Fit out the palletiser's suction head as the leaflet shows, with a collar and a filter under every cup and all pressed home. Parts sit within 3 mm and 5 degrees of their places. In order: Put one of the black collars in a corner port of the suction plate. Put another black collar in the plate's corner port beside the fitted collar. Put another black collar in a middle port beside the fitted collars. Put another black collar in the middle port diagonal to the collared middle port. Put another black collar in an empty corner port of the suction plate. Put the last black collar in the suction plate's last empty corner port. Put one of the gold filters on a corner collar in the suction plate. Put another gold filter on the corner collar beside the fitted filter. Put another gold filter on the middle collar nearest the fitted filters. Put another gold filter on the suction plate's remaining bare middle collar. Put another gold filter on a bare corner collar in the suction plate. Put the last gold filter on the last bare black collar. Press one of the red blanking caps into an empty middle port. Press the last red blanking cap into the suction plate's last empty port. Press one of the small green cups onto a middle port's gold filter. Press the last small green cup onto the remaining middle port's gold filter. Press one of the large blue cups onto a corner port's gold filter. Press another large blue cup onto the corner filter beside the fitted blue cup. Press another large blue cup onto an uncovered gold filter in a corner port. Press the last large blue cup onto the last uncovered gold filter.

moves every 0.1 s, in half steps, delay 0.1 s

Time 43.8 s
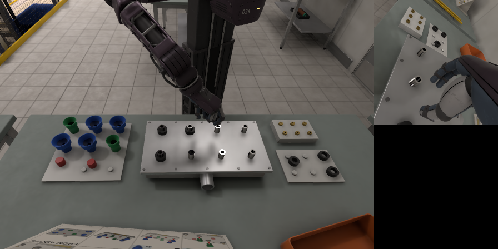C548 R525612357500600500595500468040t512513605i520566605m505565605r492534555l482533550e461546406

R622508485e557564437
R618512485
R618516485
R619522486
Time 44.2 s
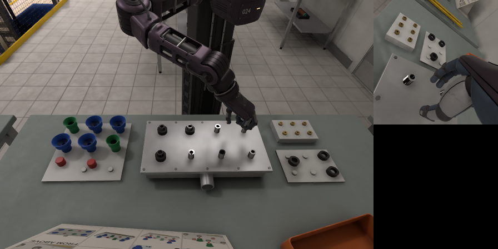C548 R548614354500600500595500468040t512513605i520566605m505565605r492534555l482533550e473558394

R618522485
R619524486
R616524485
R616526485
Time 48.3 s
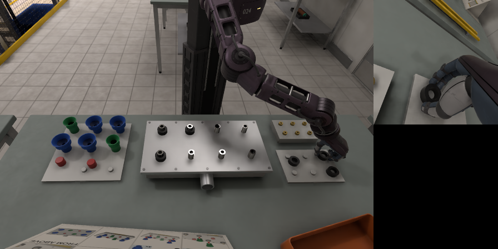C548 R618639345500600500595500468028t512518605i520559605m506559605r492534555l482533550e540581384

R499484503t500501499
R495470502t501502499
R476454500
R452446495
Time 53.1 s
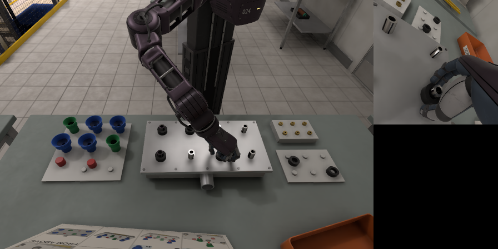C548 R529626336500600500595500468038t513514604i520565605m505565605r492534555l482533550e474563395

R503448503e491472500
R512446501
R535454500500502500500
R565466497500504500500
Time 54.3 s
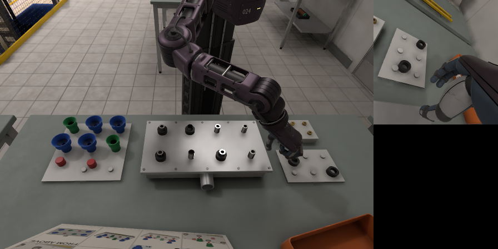C548 R574618332501600500592500460039t513513604i520565605m505566605r492534555l482533550e500569381

R616528494500506500500
R616530494498508501500
R611534494498506501500
R611536494497506499500
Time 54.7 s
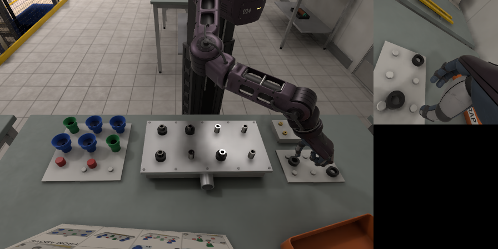C548 R596624330500600501590500456040t513513604i520565605m505566605r492534555l482533550e522572379

R607540494497506499500
R598540494497506499500
R577534496
R554524498498504501500
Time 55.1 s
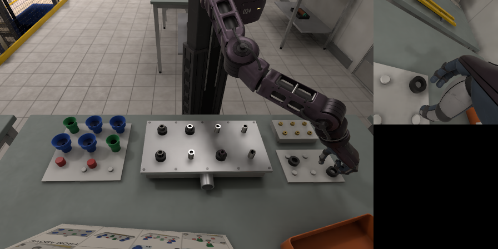C548 R615631329501600501588500453040t513513604i520565605m505566605r492534555l482533550e545574383

R526514499
R509506500
hold
hold
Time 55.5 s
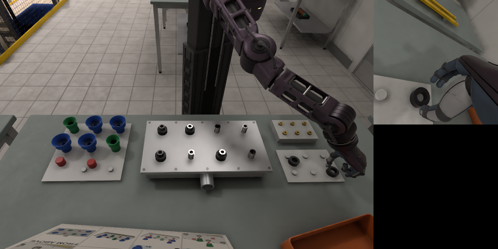C548 R618633329500600500588500452040t513513604i520565605m505566605r492534555l482533550e552573385

hold
R501510508
R502520514
R502530514
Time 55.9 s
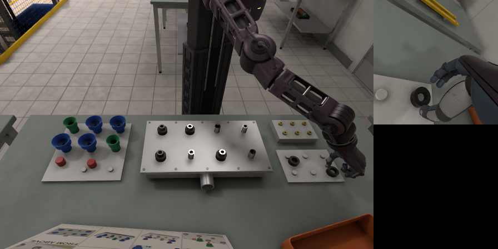C548 R618635329500600500588500452040t513513604i520565605m505566605r492534555l482533550e552574385

R501528508
R502518504
hold
hold
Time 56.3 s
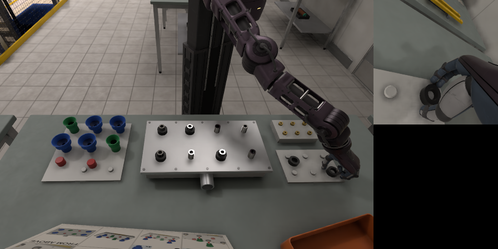C548 R619639330500600500588500452040t513513604i520565605m505566605r492534555l482533550e555576387

R499498503t500505500i500495500m500495500
hold
Rt500505500i500495500m500495500
Rt500504500i500498500
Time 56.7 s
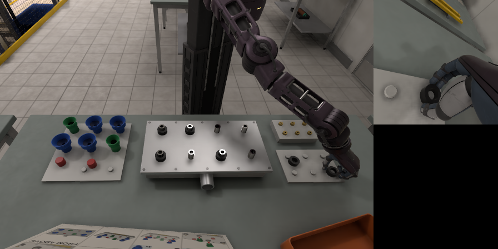C548 R618639330500600500588500452030t513518604i520560605m505561605r492534555l482533550e555576387

Rt501513497i500494499m500494498r500500498l500500498
Rt500503499i500498499m500498499r500499500l501500500
Rt500508498i499494499m500495498r500500499l500500499
Rt501512497i499492498m500493498r500500498l501500498
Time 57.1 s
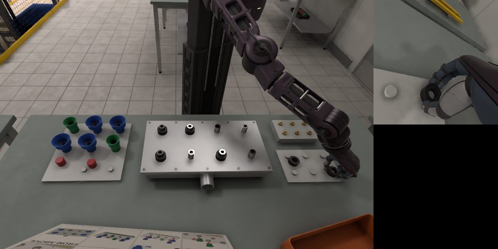C548 R618639330500600500588500452026t513520604i520559605m505559605r492534555l482533549e555576387

Ri499493499
Rt501512498m500495499r500500498
Rt501509498i500495499m500496499r500500498l500500498
Rt501507499i500496500m500497500r500500498
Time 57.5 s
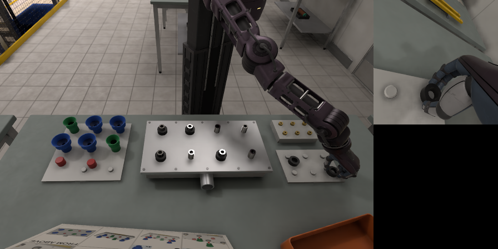C548 R618639330500600500588500452025t513521604i520558605m505558605r492534552l483533547e555576387

Rt501505499i500497499m500498499r500500498l500500498
Rt501503500i499498500m500499500l500501499
R499492503t500501500r499501499
R499478503i499499500r499501501l500501501
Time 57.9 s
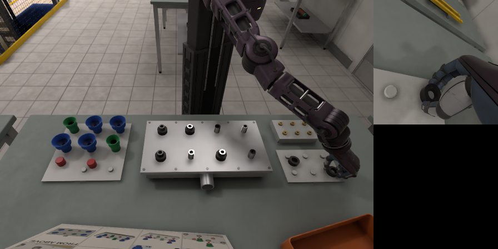C548 R618639330500600500588500452026t513520605i520558606m505559605r492534550l482534545e554576387

R486460504t500501500m501500500r500500502l500500502
R465446505
R435440507t500501500r500500502l500499502e384488462
R410442509r500500502e369482466
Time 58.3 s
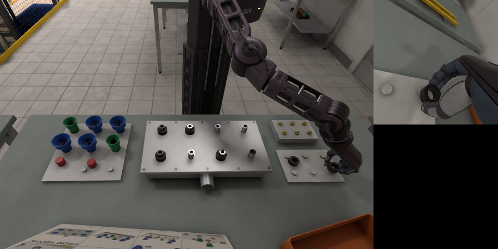C548 R612630330500600499588500452027t513519605i519558606m506559605r492534552l482533547e540574381

R394448512e365480477
R388454513t500501500l500500501e371480490
R385460512i501500500r500500501e378480502
R382464511e382478511
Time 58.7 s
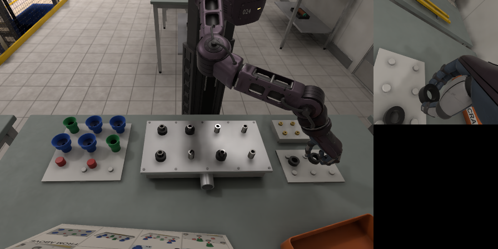C548 R591621332500600499588499452028t513518605i520558606m506559605r492534554l482533549e515571379

R380470512e387476517
R380472512
R382478511
R386482509
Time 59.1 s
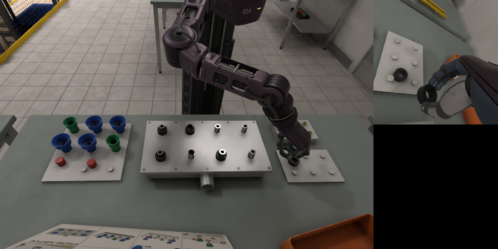C548 R568616334500600499588499452027t513519605i520559606m506559605r492534554l482533549e494566383

R401486509502500499500
R424492507
R454496505
R479498503
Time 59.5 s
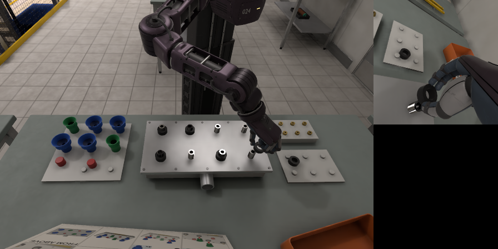C548 R553614335501600500588499452027t513519605i520559606m506559605r492534554l482533549e482562388

hold
hold
hold
R503512501492500501500
R504524500484500503500
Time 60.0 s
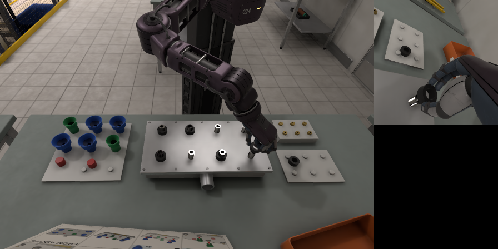C548 R552614335501600500588499452027t513519605i520559606m506559605r492534554l482533549e481562389

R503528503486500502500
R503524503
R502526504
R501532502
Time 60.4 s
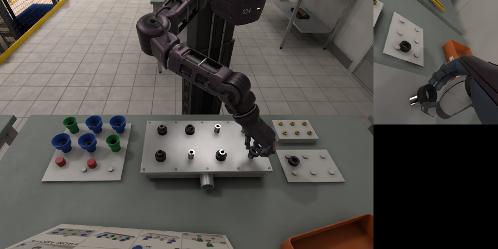C548 R552619335500600492588497452027t513519605i520559606m506559605r492534554l482533549e481564389

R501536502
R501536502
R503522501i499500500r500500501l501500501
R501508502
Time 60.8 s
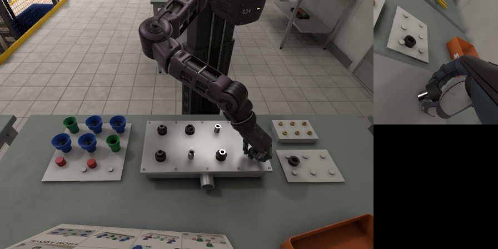C548 R552626335500600492588497452027t513519605i520559606m506559605r492534554l482533549e483566389

hold
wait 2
R500500504502500499500t500495500i500504500m500504500
R500500504504500498500
R498500505506500499500t501494500
